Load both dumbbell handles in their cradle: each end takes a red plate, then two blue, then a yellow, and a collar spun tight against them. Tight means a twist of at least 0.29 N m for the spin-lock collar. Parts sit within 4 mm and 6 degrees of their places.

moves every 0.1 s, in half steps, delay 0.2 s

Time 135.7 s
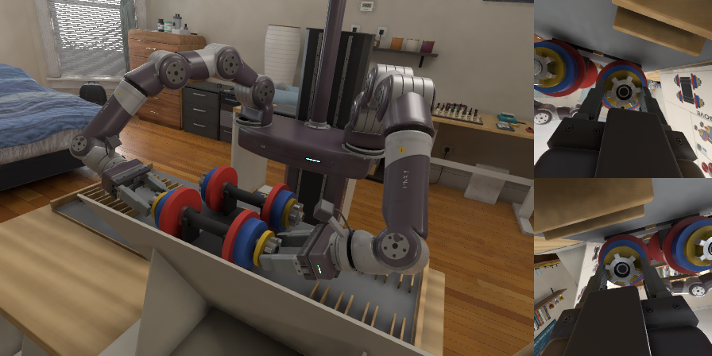C526 R450600403583534457547496588057e440537463 L512592370423544546453511412059e567524396

R497440488495500504500 L498568499
R501424498 L506578512503500500500
R505452506 L508556516
R511502516 L508506516
R511548516 L504452511
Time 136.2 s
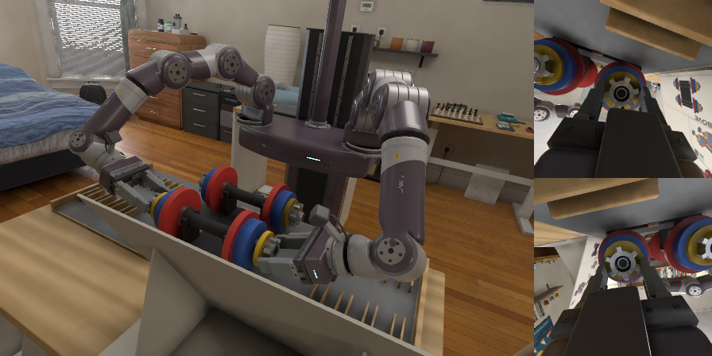C526 R450590402583535455547501588057e442529465 L512602370424543549452515413059e566534394

R504574508 L497422498
R500568500 L491436488
R494528488 L491474483
R493474482 L494530488
R497434488 L500572500
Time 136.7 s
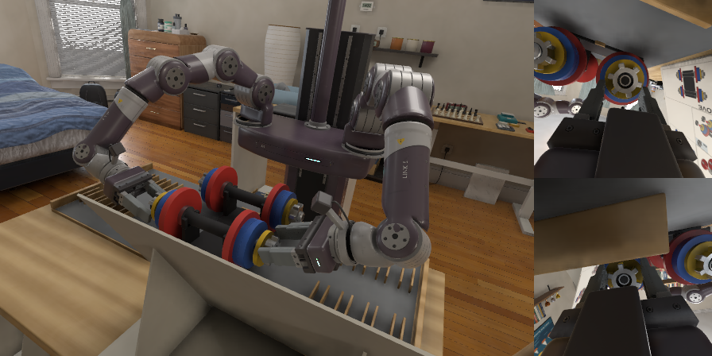C526 R450602403583534456547500588057e440538463 L511590369424544548453514413058e566526396

R501426498 L508572516
R505450506 L510564520
R506500509 L504510508
R504538505 L497462500
R500542503 L495456496
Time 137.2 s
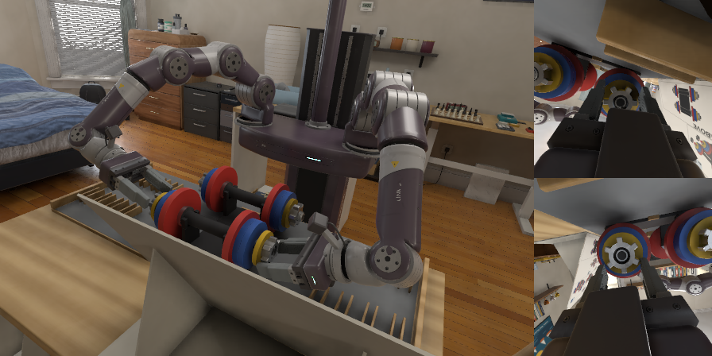C526 R451590402583535456547500588057e442528464 L511603371424543549453515413058e566533394

L498480499
R500506500
hold
hold
hold
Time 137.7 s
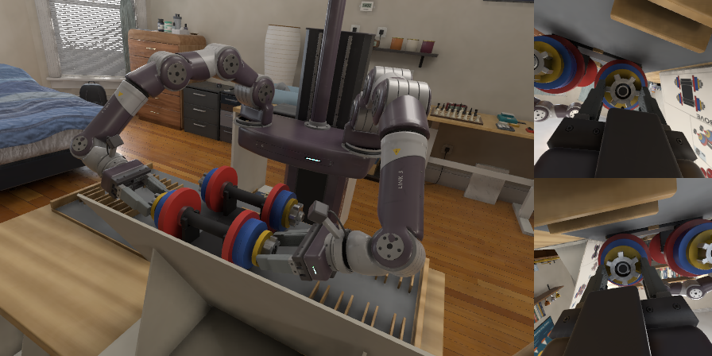C526 R451596402583534456547500588057e441533464 L511596370424543548453514413058e566529395

L500500503
hold
L500500503
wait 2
R502472504 L504530511
R502454507 L507548518
R506492512 L505510516
R507548513 L501454511
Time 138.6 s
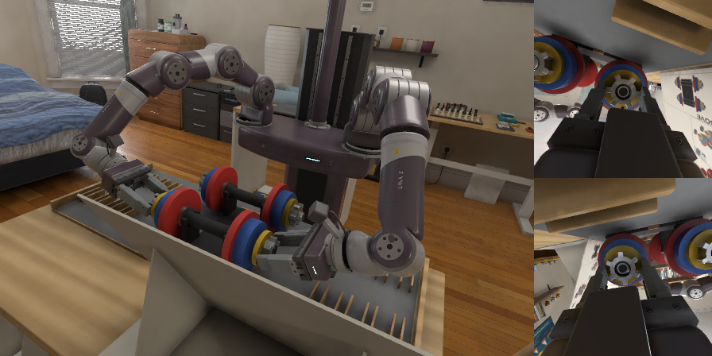C526 R451592402583534455547500588057e442529465 L511599371424543548453514413059e566531395

R504576505 L494426498
R500562497 L493436492
R493512487 L493484487
R492468481 L493540487
R499436489 L500574500
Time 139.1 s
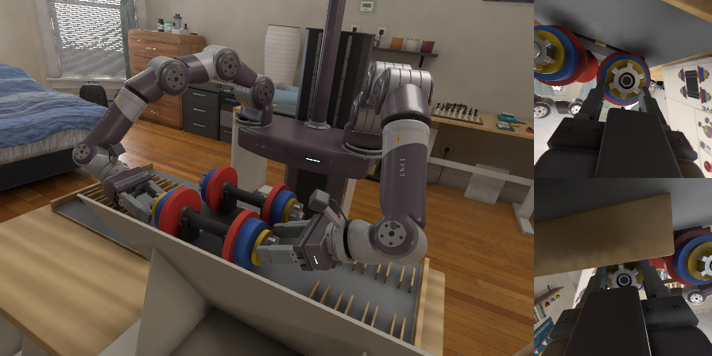C526 R451602402583534456547500588057e441538463 L510589370424544548453514413058e565525396

R501424498 L506576509
R505462506 L509542517
R511512519 L510490520
R508554519 L504442511
R503576510 L497422498
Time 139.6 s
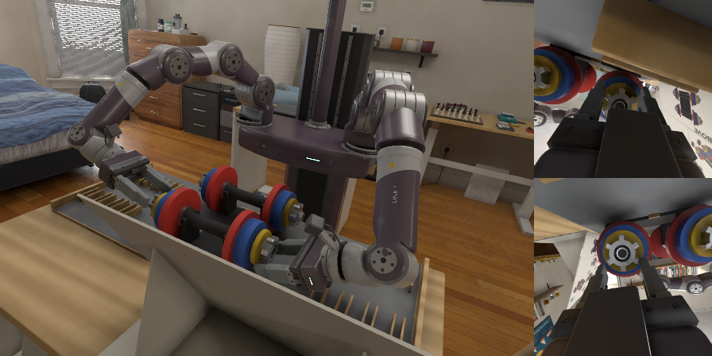C526 R451591402583535456547500588057e442529464 L511602372424543549453515413058e565530395

R498560499 L494444491
R491518486 L492482484
R492468481 L494540488
R497432488 L498576499
R501430498 L506574509
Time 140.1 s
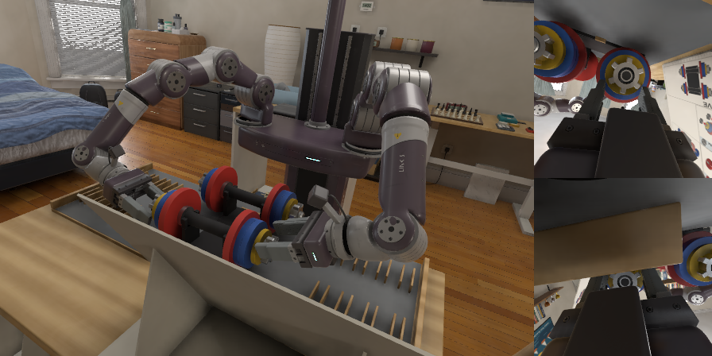C526 R451601401583534456547500588058e441537463 L509591370424544549453515413060e565528395

R507460510 L509546517
R511512521 L509488514
R511554519 L504440511
R504572508 L497424498
R500564497 L493436490
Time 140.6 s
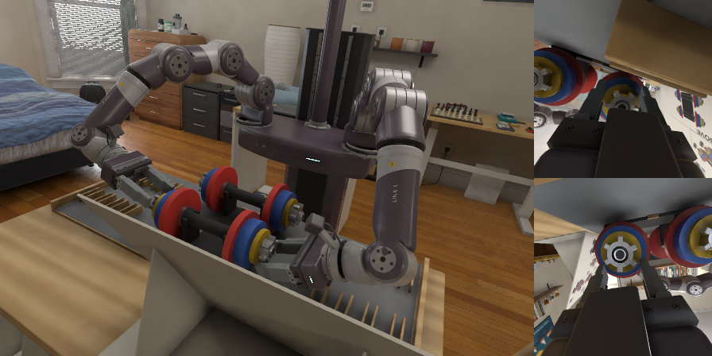C526 R452593402582534455548501588059e442531464 L511599372424543548453515413059e565528396

R494514488 L493484490
R491466483 L493536490
R496434489 L502574501
R498426499 L507576513
R504462508 L511542516
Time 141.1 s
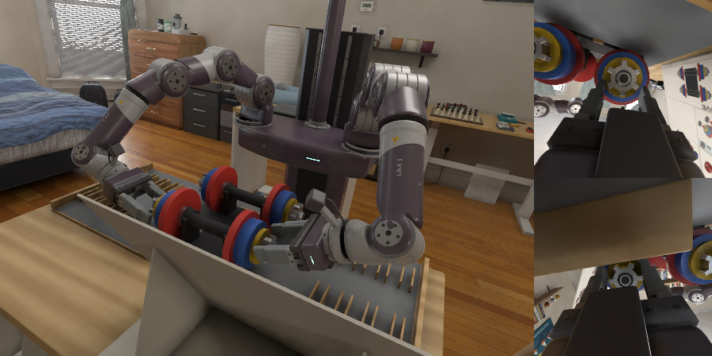C526 R451597401583534456547500588058e442534463 L509594370424543549452515413060e565530395

R509510517 L509492517
R508556516 L504444508
R502574507 L497422498
R498562496 L491438488
R496520489 L493482487
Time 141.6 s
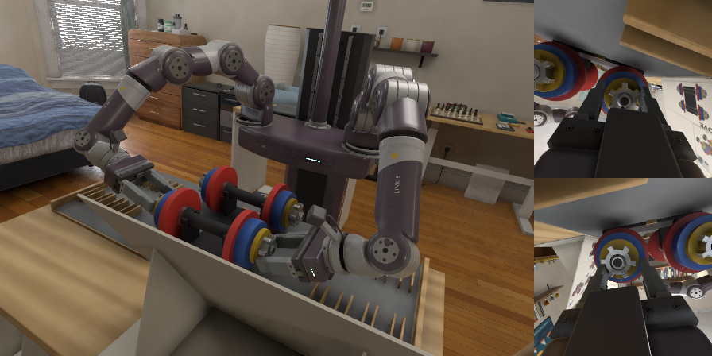C526 R452596402583534455548501588059e442534464 L510595372424544547454514412060e565525397

R495466486 L494536491
R499434492 L500574500
R505432504 L506572512
R506456509 L508546519
R508512516e498486503 L507490518e502492504
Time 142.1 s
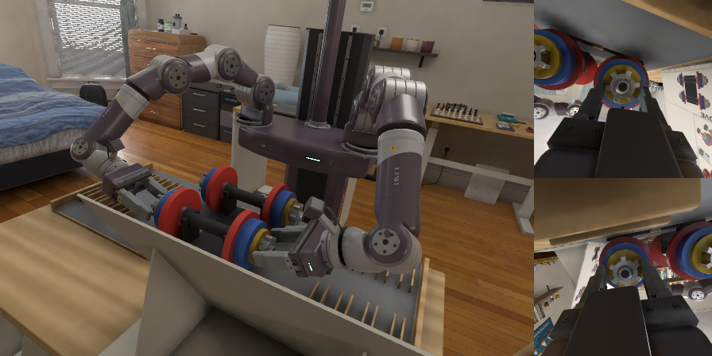C526 R452593401583534456547500588058e443530464 L509599371424543549452515413059e564533395

R507556518 L504442511
R501570506 L497426498
R498562496 L493438490
R497514490 L493486487
R495466484 L493538490
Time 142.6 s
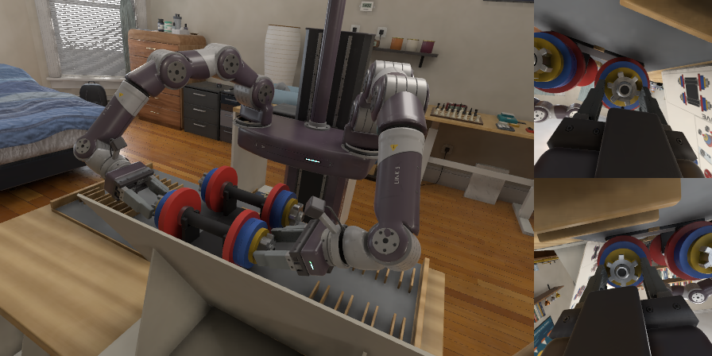C526 R452600402583534455547500588058e441536462 L509592372424544548453515413058e565525398

R499434489 L500572503
R504428501e508466503 L506576512e499526482
R505460506500502500500 L509540517
R509512517 L509490517
R509556517e488516493 L504442508e504472508
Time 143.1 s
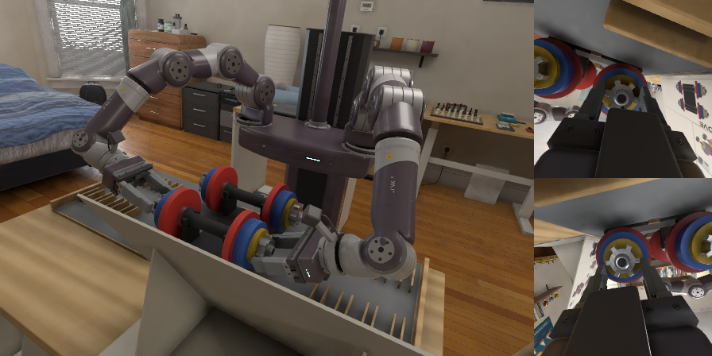C526 R452590401583534456547500588057e444529464 L509602372424543549453515413058e564532394

R504576505 L496418495
R496558492 L491434486
R492516484 L491476483
R493466482 L496540492
R495430486e506478499 L502576501e496546479
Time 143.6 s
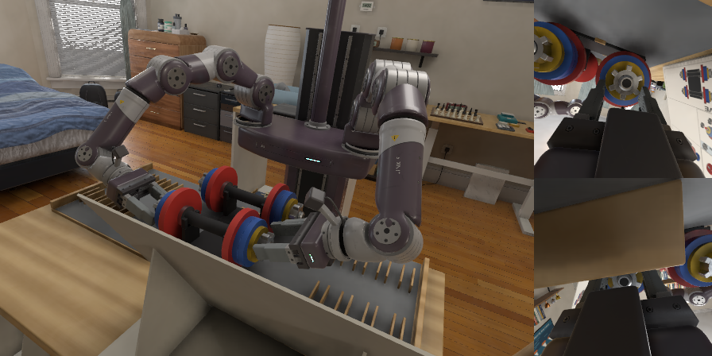C526 R452602401583534456547500588057e441537462 L508590371424544548453514413058e564525397

R501430498 L509574514
R504458508 L509552517
R508506516 L504494508
R507548518e486510492 L498456499e501480506
R501540506 L495460496
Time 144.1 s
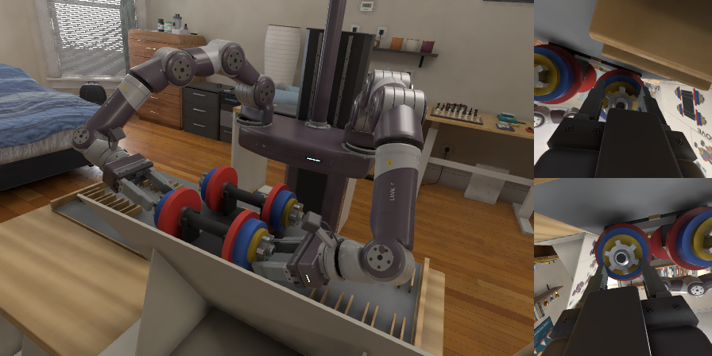C526 R453590401583535456547500588057e444529464 L509602373424543549453515413058e564531395

R498516496
R499508494
hold
hold
L503500502
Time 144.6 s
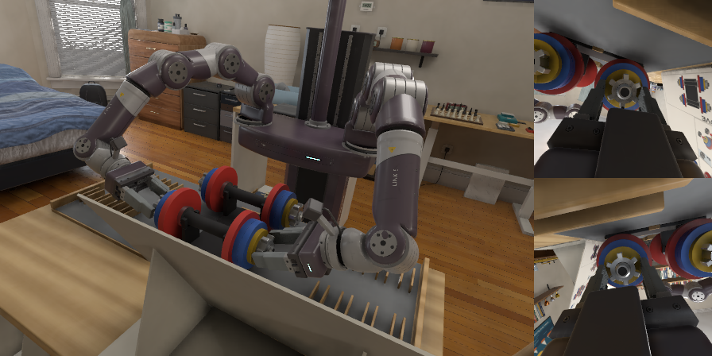C526 R453596401583534456547500588057e442532463 L509596372424543548453515413058e564528396

hold
hold
R502472504e500502500 Le499492494
R504452508
R507490513
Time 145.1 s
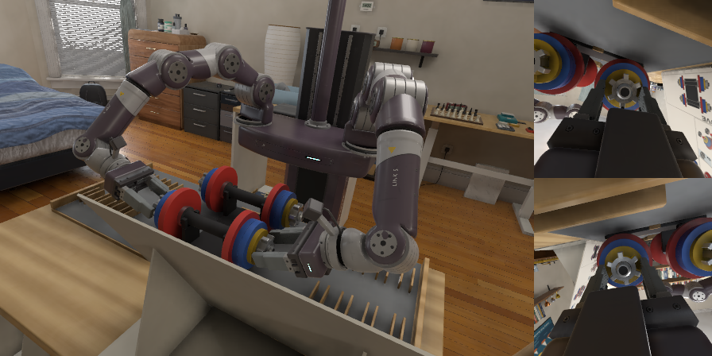C526 R453594401583534456547500588057e443531463 L509596372424543548453515413058e564528396

R507550513
R502578504
R498570493
R495522486
R492466484
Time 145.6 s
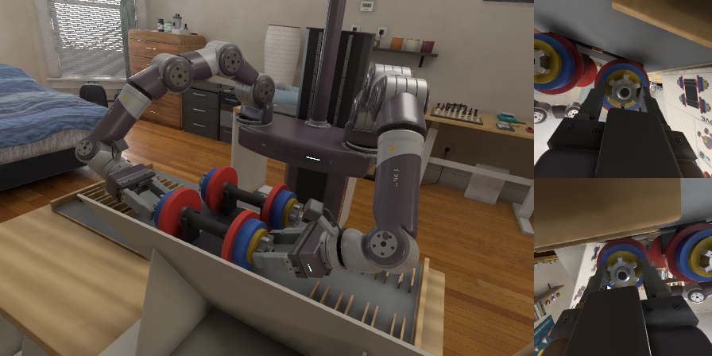C526 R453602401583534455547500588057e442538463 L509596372424543548453514413058e564528395

R496430492
R498422499
R500466503
R502524504
R502540504
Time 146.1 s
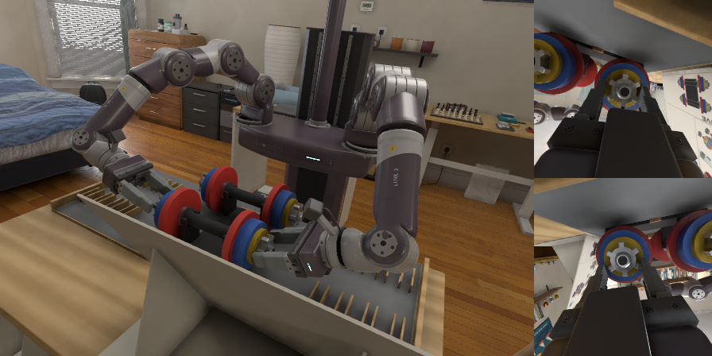C526 R453591400582535456547500588057e444530464 L509596372424543548453514413059e564528395

hold
hold
R502502501
R502502501500500500460 L502500501499500502460
R502500501500500500460 L500500503499500502460
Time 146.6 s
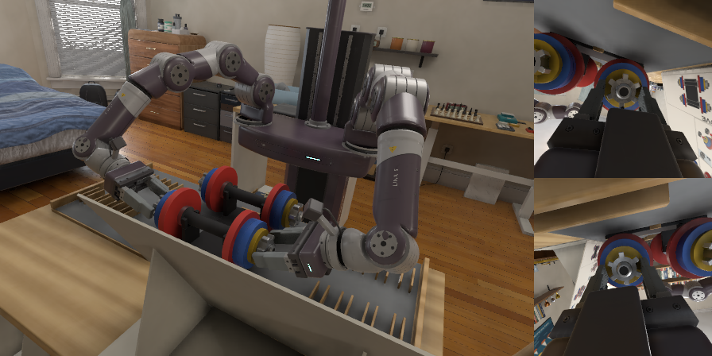C526 R453596401583534456547500588057e443533463 L509596372424543548453515413058e564528395

R500500500499502502460 L499502502500500500460
R500500500499502502490 L500502503500500500490
R500500500500502500490 L500500503497500500490
R500500500507502498490 L500502503492500504490
R499500502515502494500 L502502501487500507500
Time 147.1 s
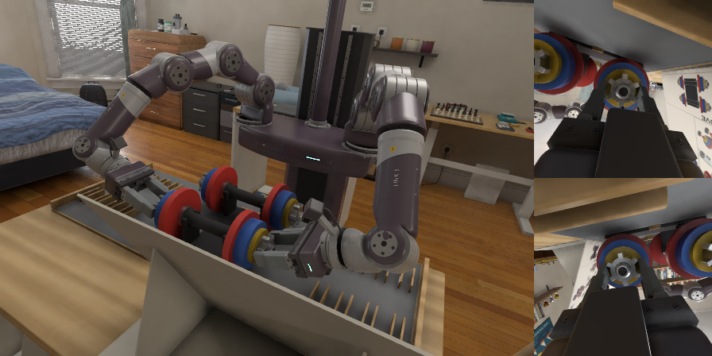C526 R453596401583534456547500588052e443533463 L509596372424544548453514413053e564527395

R500500503520502490500 L502502501483500509500
R500500503520502490500 L502502501481502511500
R500500503517502491500 L502502501481502511500
R500500503516502492500 L502500501483502509500
hold
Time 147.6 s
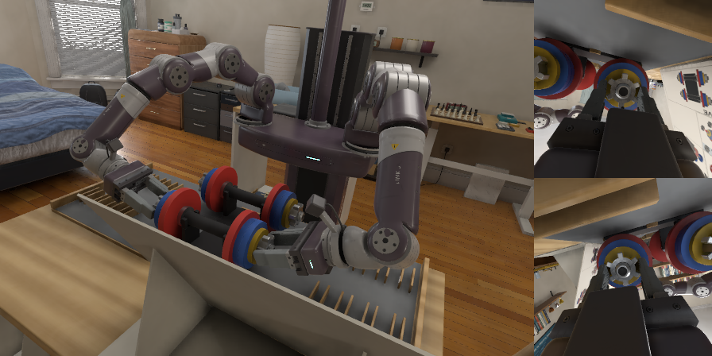C526 R453596401585534459547491588052e443535462 L509596372422544544453505412054e565526396

hold
R500500503509502494523 L502500501492502504521
hold
hold
hold
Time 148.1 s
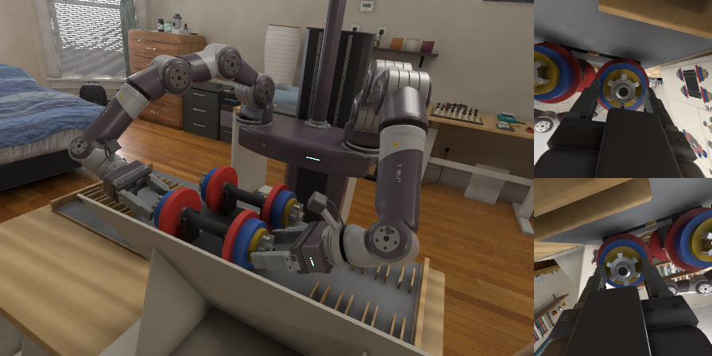C526 R453596401585534460547486587075e443535462 L509596372421544542453500412075e565525397

R499500504 L506500499
R482492514 L522492491499500502500
R464480528 L542480484
R459458544e476460525 L560456491e517496498
R468434558 L568432507
